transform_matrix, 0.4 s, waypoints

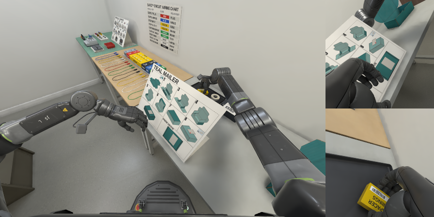R 719 -284 879, 0 0 -100, 100 5 0, 40, tips 15 18 124, 21 73 125, 4 73 125, -13 73 122, -28 69 109. L 342 115 966, 0 -26 -96, 0 96 -26, 38, tips 15 -20 124, 21 -73 125, 4 -73 125, -12 -73 121, -28 -75 109. Base. Camera 93 1 1384, 67 1 -75, 1 -100 0
right matrix: -0.046 0.999 0.000 0.719 0.999 0.046 0.000 -0.284 0.000 0.000 -1.000 0.879; gripper: 0.040; thumb: 0.015 0.018 0.124; index: 0.021 0.073 0.125; middle: 0.004 0.073 0.125; ring: -0.013 0.073 0.122; little: -0.028 0.069 0.109
left matrix: -1.000 0.000 -0.004 0.342 0.001 0.964 -0.264 0.115 0.004 -0.264 -0.964 0.966; gripper: 0.038; thumb: 0.015 -0.020 0.124; index: 0.021 -0.073 0.125; middle: 0.004 -0.073 0.125; ring: -0.012 -0.073 0.121; little: -0.028 -0.075 0.109
base: 0.000 0.000 0.000

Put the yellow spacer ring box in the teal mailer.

right matrix: -0.046 0.999 -0.001 0.692 0.999 0.046 0.000 -0.290 0.000 -0.001 -1.000 0.926; gripper: 0.026; thumb: 0.014 0.033 0.121; index: 0.021 0.065 0.123; middle: 0.004 0.069 0.124; ring: -0.012 0.070 0.121; little: -0.027 0.069 0.109
left matrix: -1.000 0.000 -0.002 0.342 0.001 0.965 -0.264 0.115 0.002 -0.264 -0.965 0.966; thumb: 0.015 -0.021 0.124
